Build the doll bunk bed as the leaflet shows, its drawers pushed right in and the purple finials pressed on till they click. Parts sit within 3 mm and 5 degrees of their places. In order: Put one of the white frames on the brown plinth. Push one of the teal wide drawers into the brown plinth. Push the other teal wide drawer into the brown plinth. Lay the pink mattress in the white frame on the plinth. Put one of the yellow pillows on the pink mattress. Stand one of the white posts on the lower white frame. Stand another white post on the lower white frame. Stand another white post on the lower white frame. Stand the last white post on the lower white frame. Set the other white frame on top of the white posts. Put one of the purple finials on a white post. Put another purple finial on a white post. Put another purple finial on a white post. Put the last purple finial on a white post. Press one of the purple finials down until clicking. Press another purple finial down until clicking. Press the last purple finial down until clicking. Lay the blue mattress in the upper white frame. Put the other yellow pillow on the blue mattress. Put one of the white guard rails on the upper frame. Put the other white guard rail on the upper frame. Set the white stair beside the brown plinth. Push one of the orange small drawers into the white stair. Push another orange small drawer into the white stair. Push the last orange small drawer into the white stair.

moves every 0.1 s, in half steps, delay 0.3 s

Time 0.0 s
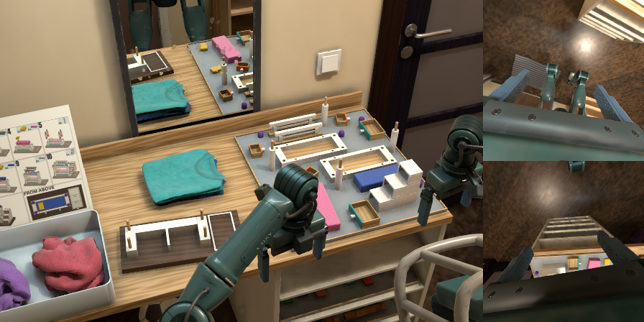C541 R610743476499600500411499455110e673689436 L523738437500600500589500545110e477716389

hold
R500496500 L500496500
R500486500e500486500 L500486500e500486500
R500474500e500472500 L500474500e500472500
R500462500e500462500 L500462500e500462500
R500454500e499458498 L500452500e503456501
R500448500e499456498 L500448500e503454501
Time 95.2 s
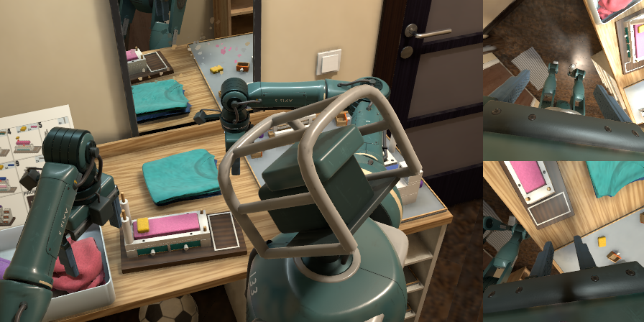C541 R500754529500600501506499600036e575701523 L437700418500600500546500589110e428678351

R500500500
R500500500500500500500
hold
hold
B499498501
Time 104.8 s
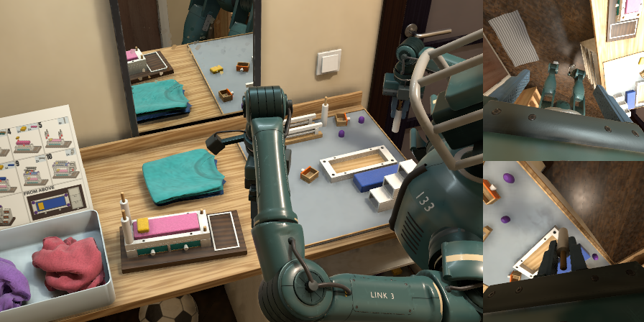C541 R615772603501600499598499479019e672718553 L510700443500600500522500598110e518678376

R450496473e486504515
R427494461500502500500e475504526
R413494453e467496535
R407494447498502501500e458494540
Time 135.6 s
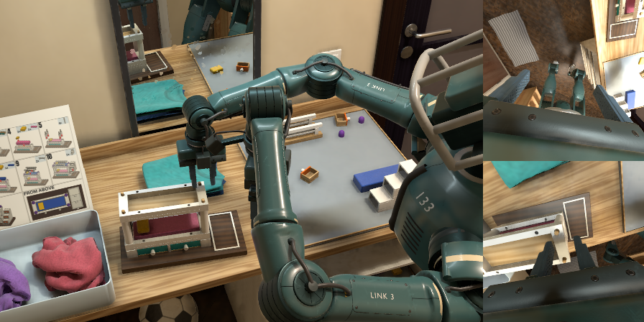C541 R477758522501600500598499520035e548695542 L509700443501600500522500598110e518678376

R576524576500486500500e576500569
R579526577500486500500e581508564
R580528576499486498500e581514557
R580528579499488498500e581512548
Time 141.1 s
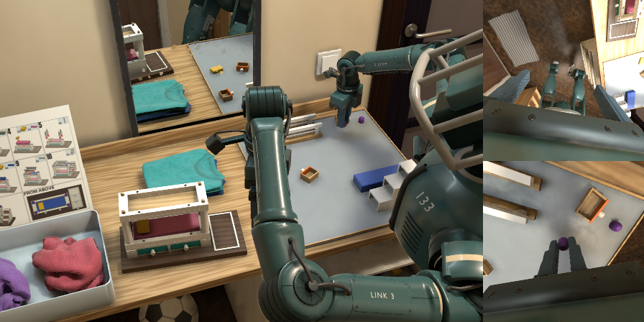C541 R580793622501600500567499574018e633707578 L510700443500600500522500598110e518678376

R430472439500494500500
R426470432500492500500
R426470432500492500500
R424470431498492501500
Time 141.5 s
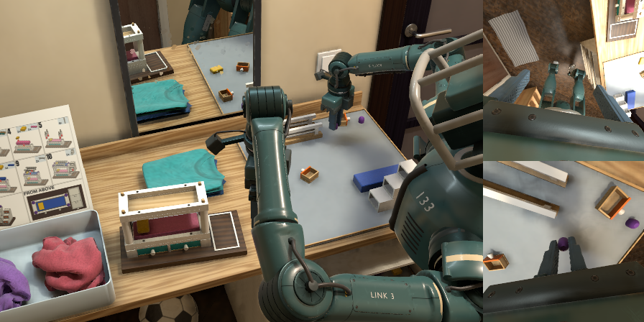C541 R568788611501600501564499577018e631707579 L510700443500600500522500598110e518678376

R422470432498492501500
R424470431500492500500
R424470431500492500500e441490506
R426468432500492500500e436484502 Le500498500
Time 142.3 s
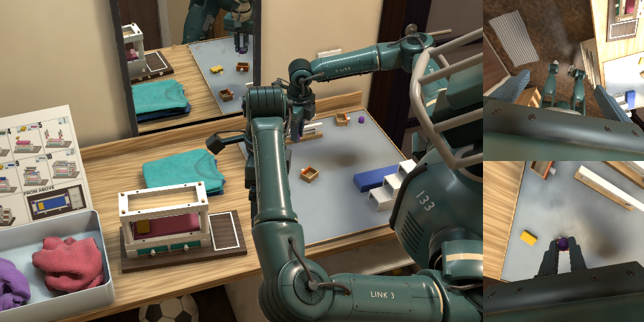C541 R538776583501600501555499583018e613704580 L510700443500600500522500598110e518677376

R426470432500492500500
R425470433500492500500
R425470433500492500500e421480471
R426470432498492501500e420476465
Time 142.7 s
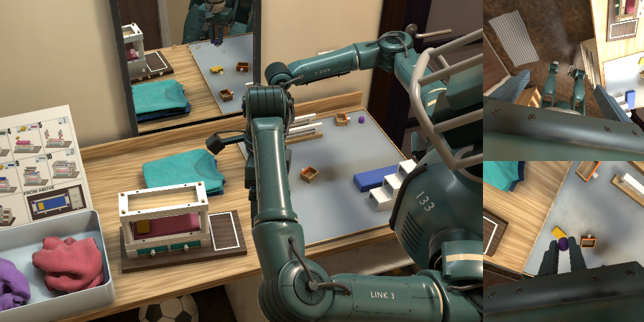C541 R520769567501600501549499587018e594701578 L510700443500600500522500598110e518677376

R425468433500492500500e422482460
R425468433500492500500
R425470430500492500500
R425470430501492502500
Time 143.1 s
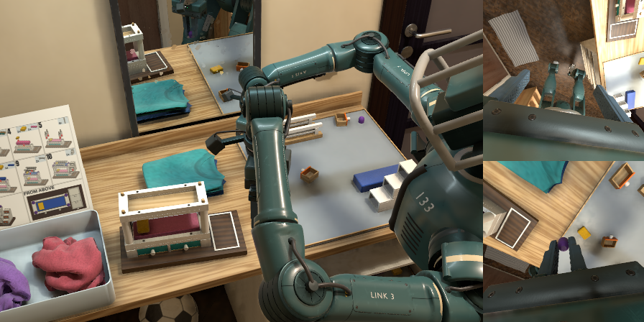C541 R504762552501600501544499590018e577697570 L510700443500600500522500598110e518678376

R425470430501492502500
R425472433498492501500
R428476435500492500500
R438490443501494502500
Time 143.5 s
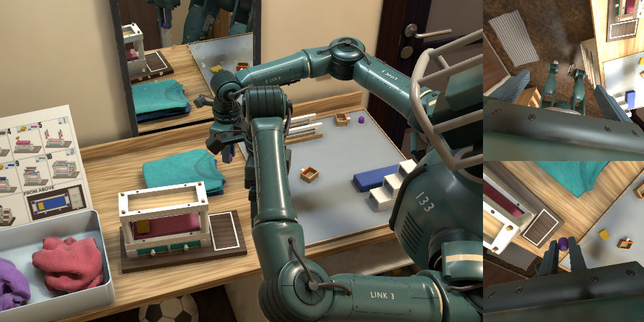C541 R488755537501600501539499592018e560695557 L510700443500600500522500598110e518677376

R452506456501496502500
R474520478
R492524493
R499518503
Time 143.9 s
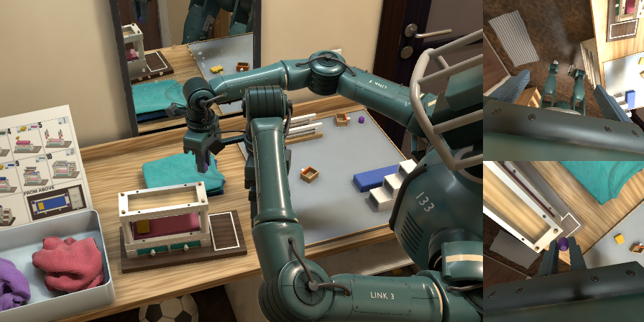C541 R475753525501600501534499594018e548695542 L510700443500600500522500598110e518677376

R501506502500498500500
hold
hold
R499508503
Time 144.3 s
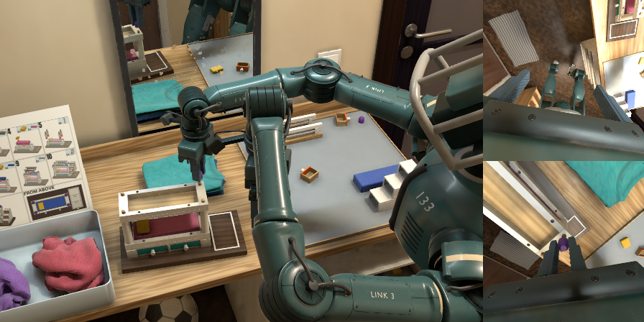C541 R474756524501600501534499594018e547697541 L510700443500600500522500598110e518678376

R500518504
R501520502
R500516500
R500514500
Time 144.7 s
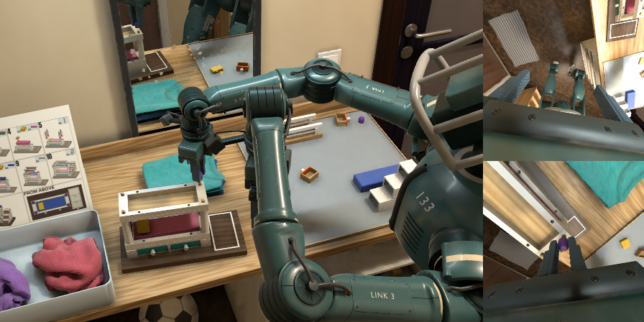C541 R474758524501600501533499594018e547698541 L510700443500600500522500598110e518678376

R500512500
R500508500
hold
hold
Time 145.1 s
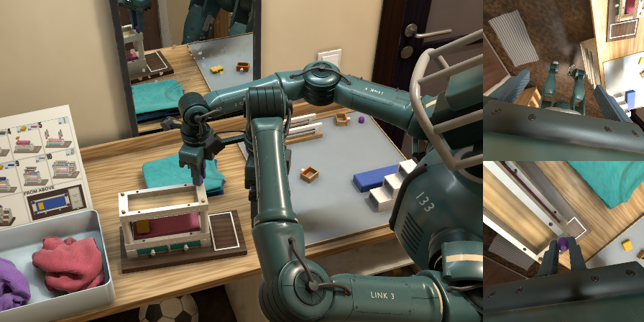C541 R474761524501600501533499594018e547699541 L510700443500600500522500598110e518678376

hold
R500498500500502500517
hold
R500500500500500500500
hold
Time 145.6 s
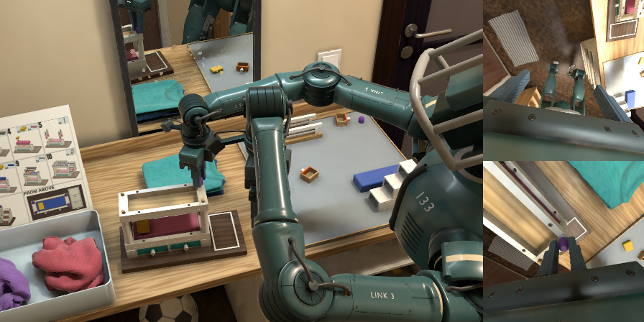C541 R474762524501600501534499594020e547700541 L510700443500600500522500598110e518678376

hold
hold
R500486500
R500464500
R512448509
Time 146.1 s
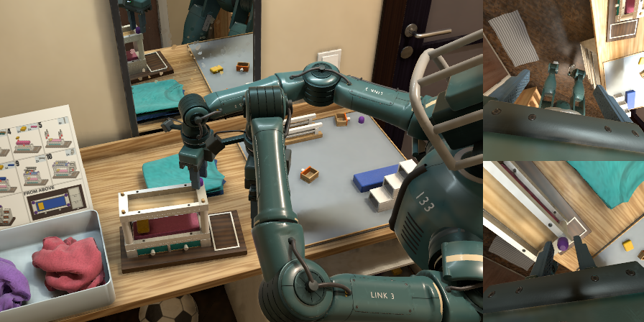C541 R474762524501600501534499594035e547700541 L510700443500600500522500598110e518678376

R533444529500498500500
R553462553
R569492569
R577516574499498498500e572496578
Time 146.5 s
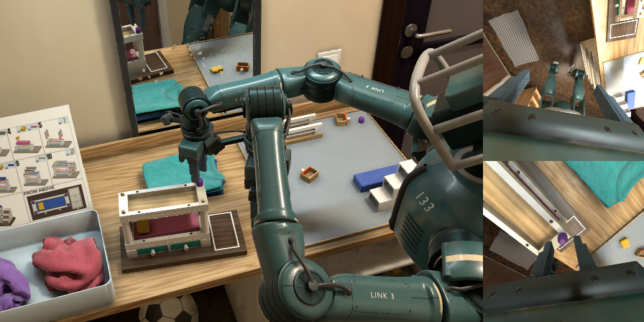C541 R475754526501600501534499594035e550695545 L509700443501600500522500598110e518678376

R579524574499496498500
R581526573
R581526573500498500500
R580526572500498500500
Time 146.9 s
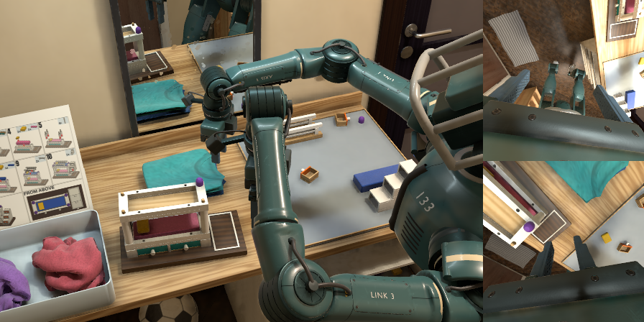C541 R490752540501600501532499595035e565693562 L510700443501600500522500598110e518678376

R581526573
R581526573499498498500
R581526573499496498500
R581526573
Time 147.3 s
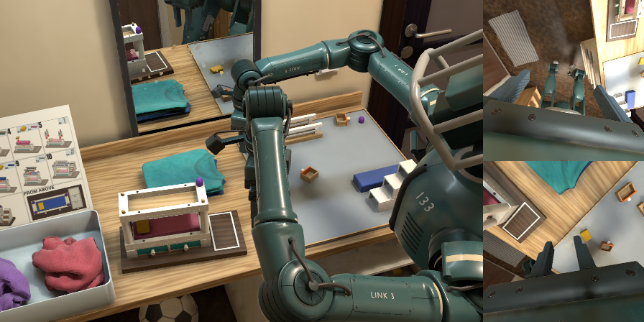C541 R508758556500600501531499595035e584697574 L510700443501600500522500598110e518678376

R582526575502498499500
R580526576502498499500
R579528574
R578526575500498500500
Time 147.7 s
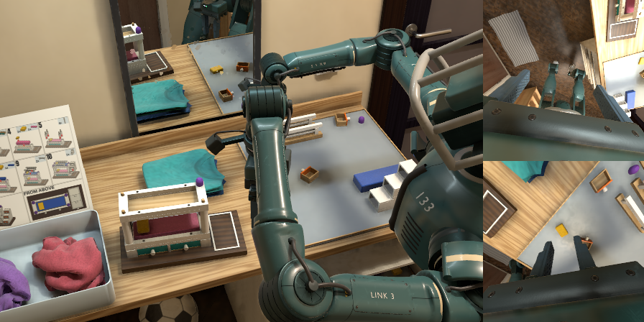C541 R525764572500600500529499596035e602701579 L510700443501600500522500598110e518678376

R578526575500496500500
R579524574
R581524573
R579526574500498500500
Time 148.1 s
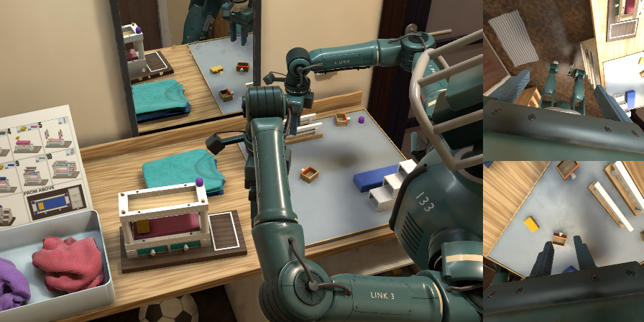C541 R542769588500600501527499596035e619704580 L510700443501600500522500598110e518678376

R578528575
R579528574501498497500
R581526573502498499500
R580524572500498500500e527508491
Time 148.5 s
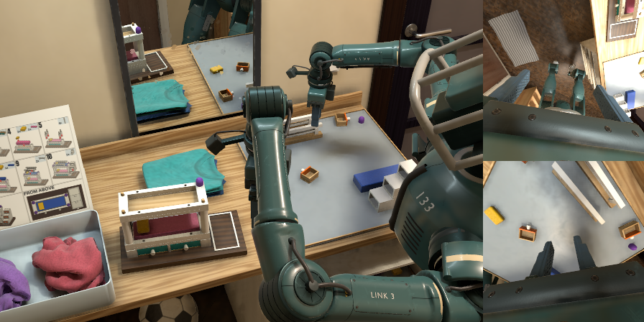C541 R559775604500600501525499597035e630706579 L510700443500600500522500598110e518678376

R578524573500498500500e518508492
R577524574e509504495
R579526574502496499500e501502497
R576532569
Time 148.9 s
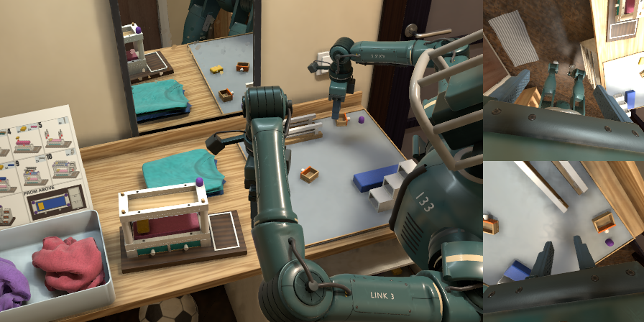C541 R577781620501600500524500597035e636707577 L510700443500600500522500598110e518678376

R567538561500498500500
R549540546
R526540525
R507530508
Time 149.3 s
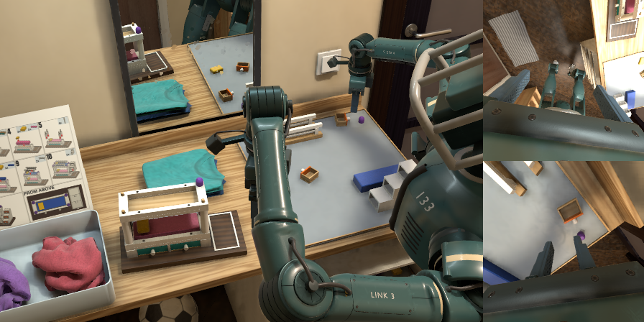C541 R593787635501600500522499598035e634707578 L510700443500600500522500598110e518677376

R501516502
hold
hold
hold
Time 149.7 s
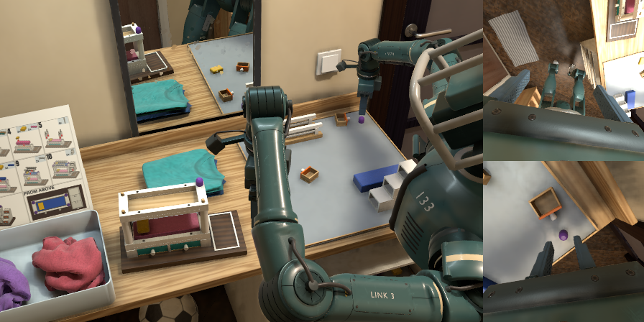C541 R598794640501600500522500598035e629708579 L510700443500600500522500598110e518677376

R501514497
R502528496
R502532499
R500528500
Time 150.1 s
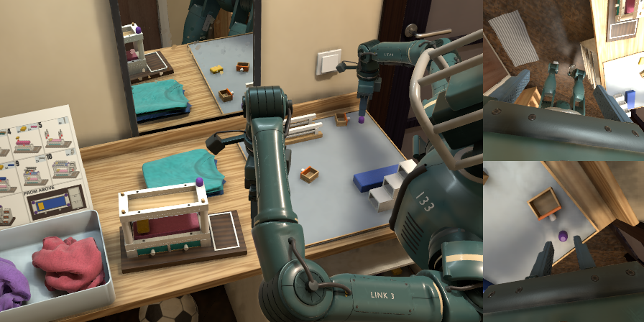C541 R598795640501600501522499598035e628708579 L510700443500600500522500598110e518677376

R500524500503498501500
R500522500
R501512502500500500500
R501504502
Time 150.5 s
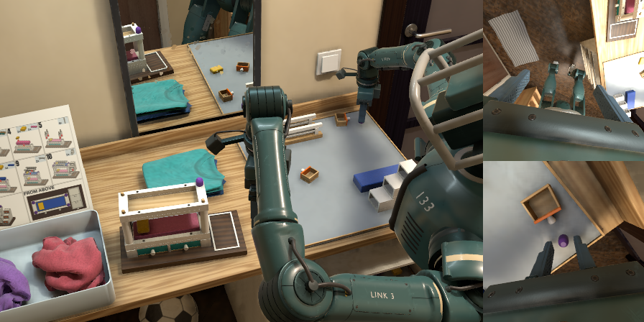C541 R599802640501600501521499598035e624709580 L510700443500600500522500598110e518677376

hold
hold
hold
R500500500500500500474
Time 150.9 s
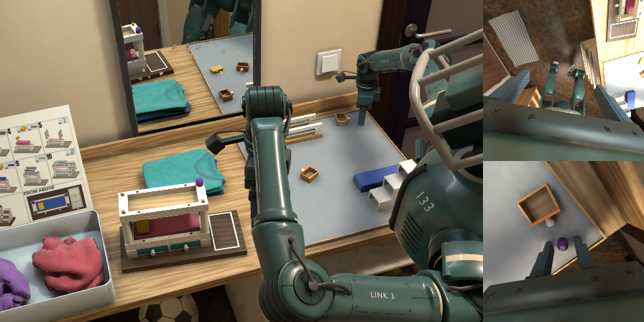C541 R599803640501600501521499598035e623709580 L510700443500600500522500598110e518677376

hold
hold
hold
hold
hold
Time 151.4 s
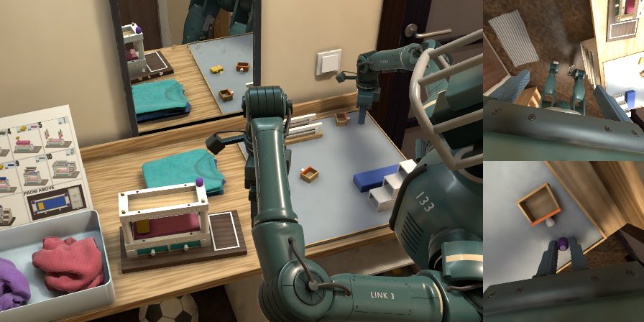C541 R599803640501600501521499598018e623709580 L510700443500600500522500598110e518677376

R500496500
R500480500
R500462500
R502452499
R502456499
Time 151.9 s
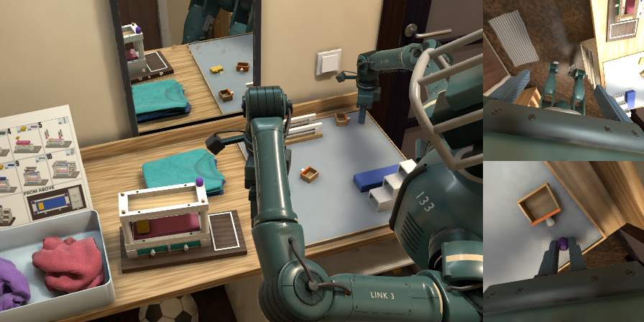C541 R599802640501600501521499598018e624709580 L510700443500600500522500598110e518677376

R500474500
hold
hold
hold
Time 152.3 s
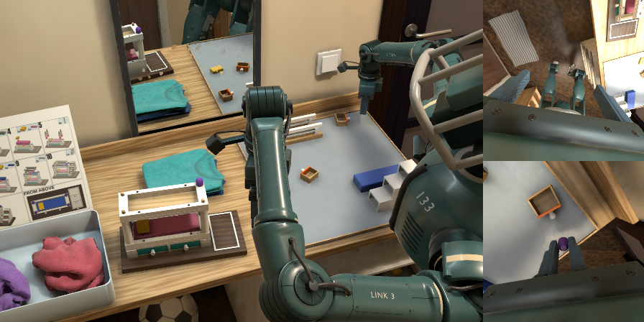C541 R599793640501600501521499598018e631707579 L510700443500600500522500598110e518677376

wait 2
B500502499
B500507496
B500514491
B500521487
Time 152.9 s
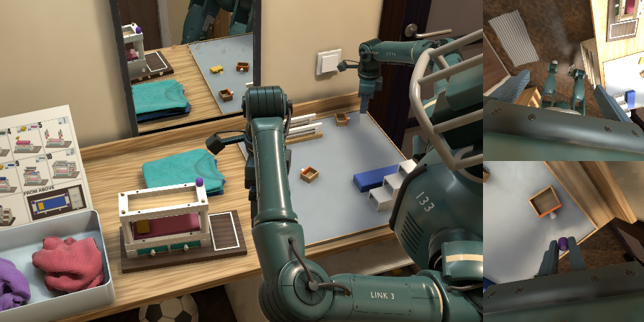C541 R599793640501600501521499598018e631707578 L510700443500600500522500598110e518677376

B500526483
B500530481
B501533479
B501534479
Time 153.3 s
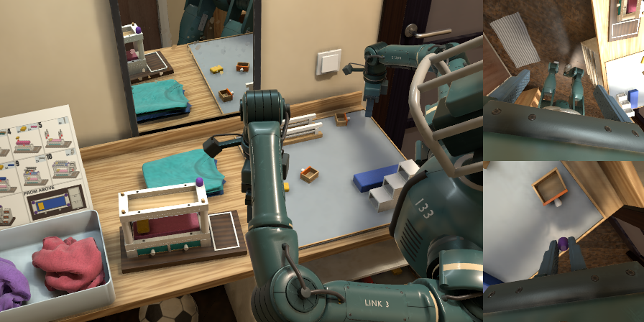C541 R603793634501600501524499597018e633707573 L508700440500600500525500597110e515677373

B500532480
B500529481
B500525484
B500520487
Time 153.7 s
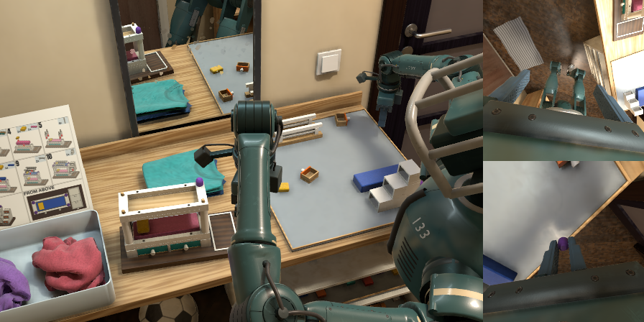C541 R612793618501600501531499595018e638707554 L504700431501600500531500595110e506677364

B500513492
hold
hold
R501502502
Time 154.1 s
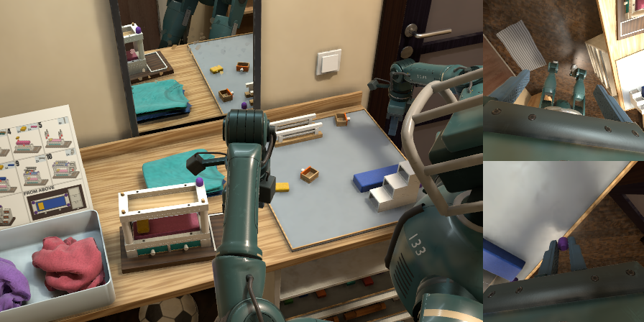C541 R617793610501600501534498594018e641707545 L502700427501600500535500594110e501677360

hold
hold
hold
hold
